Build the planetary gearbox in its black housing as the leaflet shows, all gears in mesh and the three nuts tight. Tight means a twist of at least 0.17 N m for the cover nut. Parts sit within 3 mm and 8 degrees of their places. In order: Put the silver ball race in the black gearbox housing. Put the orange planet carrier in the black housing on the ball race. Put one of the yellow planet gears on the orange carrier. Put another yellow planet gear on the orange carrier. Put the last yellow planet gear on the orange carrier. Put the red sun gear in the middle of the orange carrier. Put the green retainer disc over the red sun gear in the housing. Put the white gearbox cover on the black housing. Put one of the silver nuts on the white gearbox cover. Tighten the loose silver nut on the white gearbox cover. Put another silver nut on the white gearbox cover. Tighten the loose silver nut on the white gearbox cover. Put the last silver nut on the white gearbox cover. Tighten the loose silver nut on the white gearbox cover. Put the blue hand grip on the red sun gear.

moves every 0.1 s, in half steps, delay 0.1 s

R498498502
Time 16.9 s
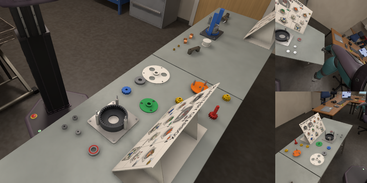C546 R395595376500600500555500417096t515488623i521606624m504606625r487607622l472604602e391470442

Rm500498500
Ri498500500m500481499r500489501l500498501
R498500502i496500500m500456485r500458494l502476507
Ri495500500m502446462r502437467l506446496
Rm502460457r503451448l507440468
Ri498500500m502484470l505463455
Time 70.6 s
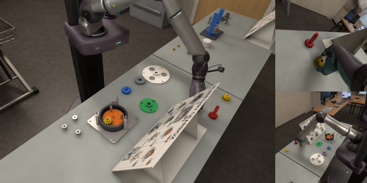C546 R587682407500600500498500400018t515524624i515569625m507544566r491540558l479540554e528565455

R475448522m500501498r499501498l500501498e479454519
R455448537500502500500e471442526
R431452556e465432537
R413456569500504500500r500502499e458426544
R398458575502506500500e451424550
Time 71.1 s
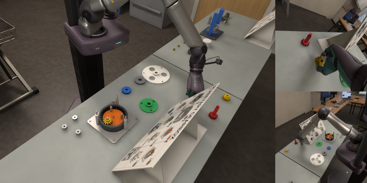C546 R581673412500600499497499400018t515524624i515569625m507545563r490541556l478542551e523555459

R390462577502506500500
R380462568500508500500
R373462559500508502500
R367462545500508502500
R363464530500508502500
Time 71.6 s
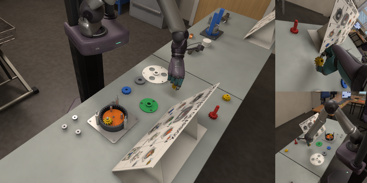C546 R559665427501600500493500400018t515524624i515569625m507545563r490543556l478542551e511540469

R360468512500508500500e425446523
R362472496500508500500e426452517
R367474475502508502500e430460508
R372478452502510502500
R381480428
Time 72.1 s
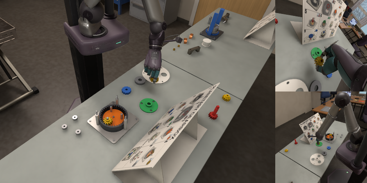C546 R531659429500600500487500401018t515524624i515569625m507545563r490543556l478542551e496528474

R388486411500508500500
R401490399500508500500
R412494392500508500500
R425500384500508500500
R434504380498506500500
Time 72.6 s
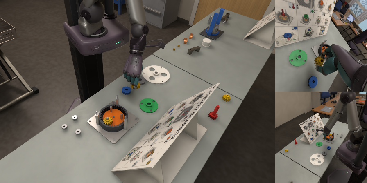C546 R509656411500600501482501402018t515524624i515569625m507545563r490543556l478542551e487525469

R444512381498506500500
R456516389
R466522406500504500500e536536444
R475528425e538538452
R483532452e539536462
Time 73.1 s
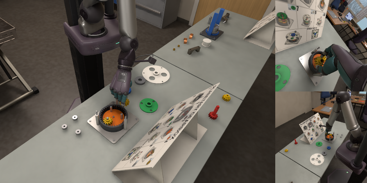C546 R498659388500600501478501402018t515524624i515569625m507545563r490543556l478542551e491530457

R490534475498502500500
R495524491
hold
hold
hold
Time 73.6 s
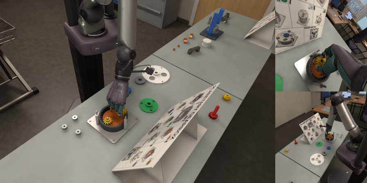C546 R496665381500600500477500403018t515524624i515569625m507545563r490543556l478542551e497536451

R498500500
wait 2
R498502500
R498506502500498498500
R498510502502496498500
R496510503
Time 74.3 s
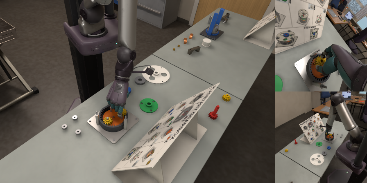C546 R496665381500600500477500403018t515524624i515569625m507545563r490543556l478542551e497536450

R496510503
R498508502
R498508502
R498510500
R498512498
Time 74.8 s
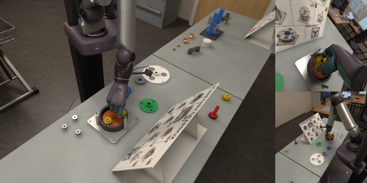C546 R496668381501600501478501402018t515524624i515569625m507545563r490543556l478542551e496537448

R498514498
R498514500
R498512500
R498510502
R498508502
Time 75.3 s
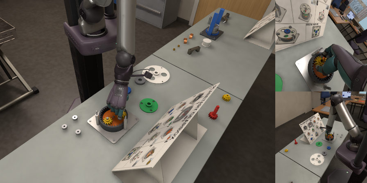C546 R496671381501600501478501402018t515524624i515569625m507545563r490543556l478542551e496538444

R498508502
R498510502
R498512500
R498514500
R496514501
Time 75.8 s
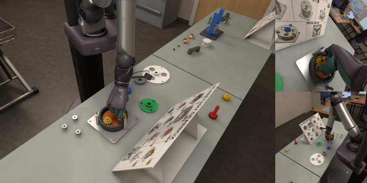C546 R496673381501600501478501402018t515524624i515569625m507545563r490543556l478542551e496539442

R496512503
R498512502
Rt500517496
R498504500
hold
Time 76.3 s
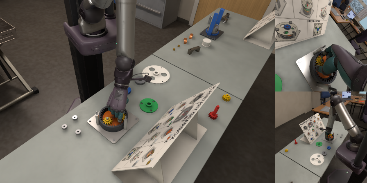C546 R496675381501600501478501402018t515524624i515569625m507545563r490543556l478542551e496541440

hold
Rt501510498i501491498
Rt500501500i500499500
Rt500498500i500502500
Rt500497500i500502500
hold
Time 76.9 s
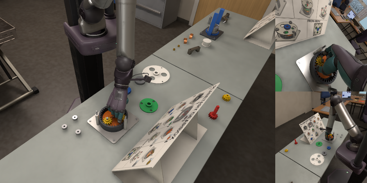C546 R496675381501600501478501402019t515524624i515571625m507545563r490543556l478542551e496541439

hold
Rt500497500
hold
Rt500496500
hold
Rt500495501
hold
R498498502t501495501
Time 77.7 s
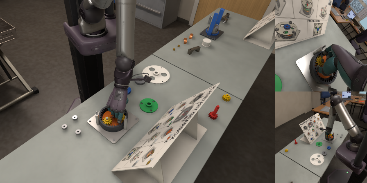C546 R496676381501600501478501402021t514523624i515572625m507545563r490543556l478542551e496541439

R498482502
R500460502t501494501
R503440508498498500500t501495500
R509434517498494500500
R521442535500488500500t500501500m500499503r500499502l500499501
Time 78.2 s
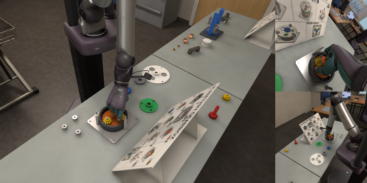C546 R496671382501600501479501402026t515518625i515572625m507545563r490543556l478542551e496538445

R538454555500482500500t500503500i500501500m500499507r500496503l501497503
R560466578500472500500m500498507r500499505l501498505
R576470592500464500500m500500506r500499504l500499503
R587476597500456500500m500500504r500501505l500500502
R590480594500452500500m500500503l500501503
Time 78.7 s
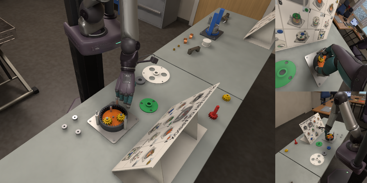C546 R506661393501600500493500400023t515520624i515573625m507543571r490541560l479539555e494530459

R593486588500452500500r500501503
R597486581500450500500m500500501r500500502l500500502
R598490575500450500500l500500501
R601492570502450498500r500499501l500500501
R602496564502450498500l501500501
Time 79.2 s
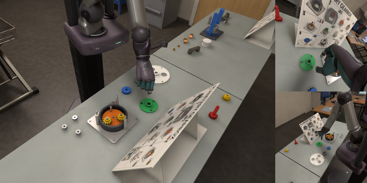C546 R526658411500600500528500404023t515520624i515573625m507543574r490541565l478540558e491527467

R604498560500450498500r500499501
R605498556500450500500
R608498551500450500500
R612500547500450500500
R617502544500450498500
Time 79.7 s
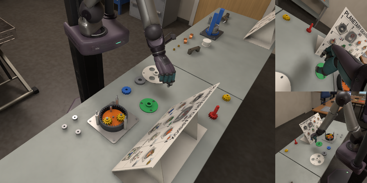C546 R548658423499600500560501420023t515520624i515573625m507543574r490540566l479540559e495529469

R625502539500450498500
R632502533502452498500
R637504527500458498500
R639508522500464498500
R639510514500474498500
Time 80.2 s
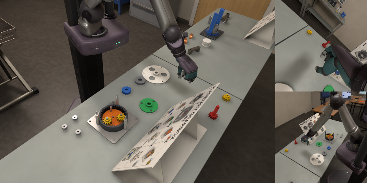C546 R574659431499600500584501445023t515520624i515573625m507543574r490540566l479540559e505535468

R642512506
R643514498
R642518492
R637522484
R630526477
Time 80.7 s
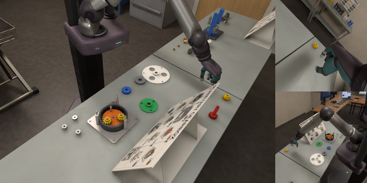C546 R604662431499600501589501455023t515520624i515573625m507543574r490540566l479540559e524551478

R615528473
R599530472
R573536475500500498500
R550538483
R527530490
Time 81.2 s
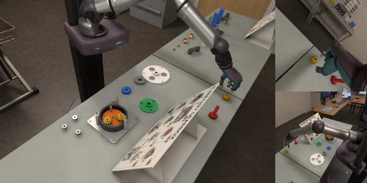C546 R628669426499600500590501455023t515520624i515573625m507543574r490540566l479540559e537574479

hold
hold
hold
hold
hold
R498510500t500495500i500505500e505516505
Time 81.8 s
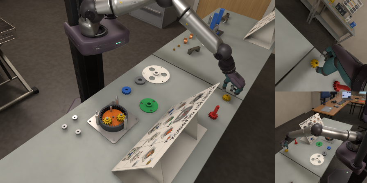C546 R632673425500600500590500455023t515520624i515573625m507543574r490540566l479540559e539580477

R498524500t500493500i500508500
R496536503
R496540501i500503500
R496536501
R498528500
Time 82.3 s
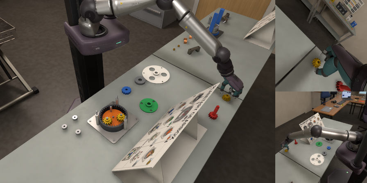C546 R632678425500600500590500455034t515513624i515581625m507543574r490540566l479540559e540584477

R498520502
R498512502
hold
hold
hold
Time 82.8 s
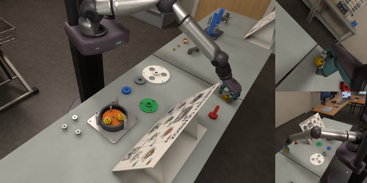C546 R632682425500600500589500455034t515513624i515581625m507543574r490540566l479540559e541587477

hold
Rt500513500i500488500
hold
Rt500511500i500489500
Rt500503499i500497499r500500499
Rt501510497i501490497m500500498r500500497l500500498
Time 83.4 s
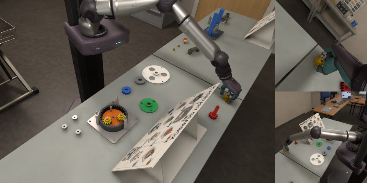C546 R632682425500600500589500455020t515523625i515571626m507543574r490540566l479540559e541587477

Rt501517495i502483495m500500497
Rm500500497r500500497l500500497
Rt501517496i502483496m500500497r500500497
Ri503483496m500500497r500500497l501501498
Rm500500497r500500497l501501498
Rm500500497r500500497l500501498
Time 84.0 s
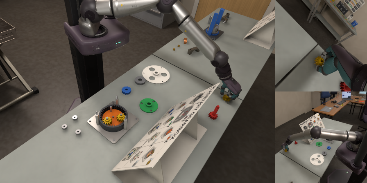C546 R632682425500600500589500455017t515524624i515570625m507543569r490540561l479540556e541587477

hold
R496494501t502517496m500500497r500501498l500500498
R494474499500502500500
R490452499500506500500m500501498r499501498l500501498
R473430494500516500500
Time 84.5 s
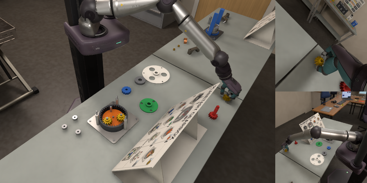C546 R631682425500600500589500455017t515524624i516570625m507543565r491541558l479541553e541586477

R452420489498528500500
R431420484498540500500m500501499r500502499
R419426483500546500500
R415436482500550500500
R414444480500550500500e483482581
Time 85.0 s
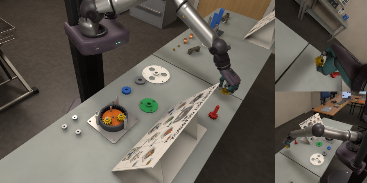C546 R622667423500600500579500438018t515524624i516570625m507545563r490542556l478542551e537574487

R416452480500552500500
R418456479500552500500
R420460481500552500500
R423462483498552502500
R425466483498550502500
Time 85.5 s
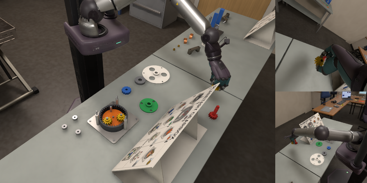C546 R606657419501600500552500414018t515525624i516570625m507545563r490543556l478542551e534571502

R427468482500550502500
R427470482500550500500
R429470482500552500500
R429472484500552500500e500530528
R429474484500552502500
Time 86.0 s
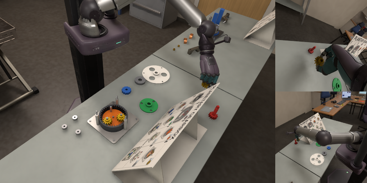C546 R591651415501600500518500402018t515525624i516570625m507545563r490543556l478542551e532574511

R429474484500550502500
R427476484500550502500
R427476484500550500500
R427476484500550500500
R425478485500550500500
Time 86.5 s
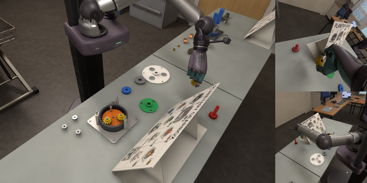C546 R576646412500600500481500402018t515525624i516570625m507545563r490543556l478542551e533579514

R425480483500552502500
R423480483500552502500e511520490
R423480483500550502500e510516488
R421480485500550500500
R417480484500550500500
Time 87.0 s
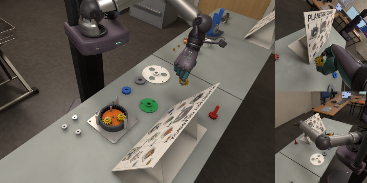C546 R561642408500600500447500415018t515525624i516570625m507545563r490543556l478542551e534581513

R412482480500550500500t503517496
R408482477500550500500
R402484476500550500500
R393484475500550500500e512504460
R383488474500548500500e512504458
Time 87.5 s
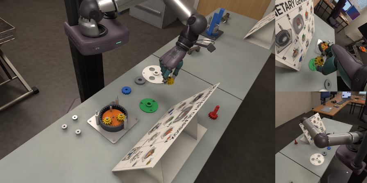C546 R543638404500600500421500439018t516525624i516570625m507545563r490543556l478542551e536581508

R375490474500544500500e510500458
R367496475500532500500e507494463
R363502473500520500500e503486465
R361514472e503488463
R361526472e504490457
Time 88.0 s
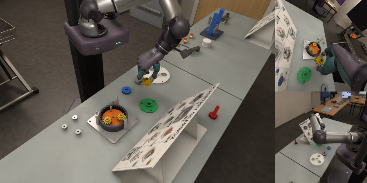C546 R518637399501600500407501463018t516525624i516570625m507545563r490543556l478542551e537580500

R364546471e507498450
R373562474e510508446
R396580477e512518444
R419590481
R448590487
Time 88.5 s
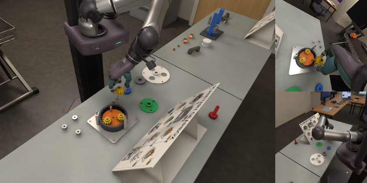C546 R491647393501600500406501465018t516525624i516570625m507545563r490543556l478542551e539579489

R471582494
R486566498
R492550501
R496530501
hold
